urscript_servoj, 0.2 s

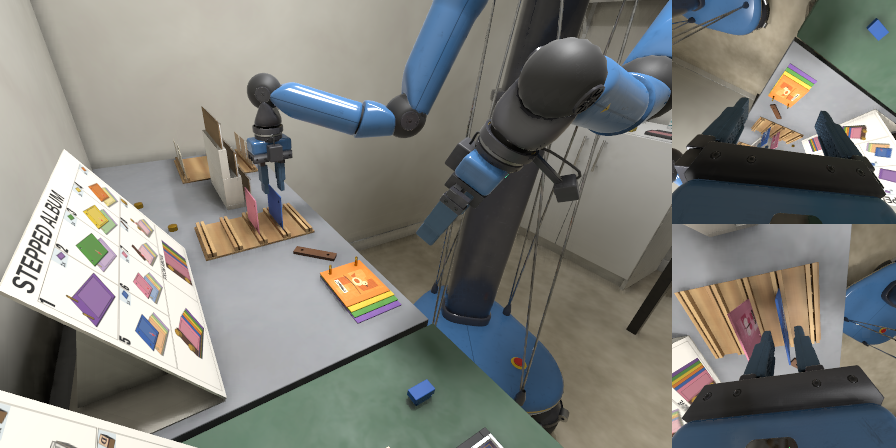R joints 76 12 94 0 -106 -116, 182 -627 115, 0 0 -100, -64 77 1, 30. L joints -42 41 62 25 -100 -71, 451 -250 216, -27 -33 -91, 87 -49 -8, 94. Torso joints 732. Base. Camera 916 -334 458, -85 -15 -50, -18 98 2
servoj([1.3258, 0.2010, 1.6441, -0.0023, -1.8497, -2.0207]) # right
rq_move(174) # right
servoj([-0.7388, 0.7110, 1.0795, 0.4434, -1.7459, -1.2423]) # left
rq_move(0) # left
set_torso([0.732])
set_base([0.000, 0.000, 0.0000])

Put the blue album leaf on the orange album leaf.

servoj([1.3253, 0.1949, 1.6167, -0.0024, -1.8134, -2.0199]) # right
set_base([0.000, 0.000, 0.0001])
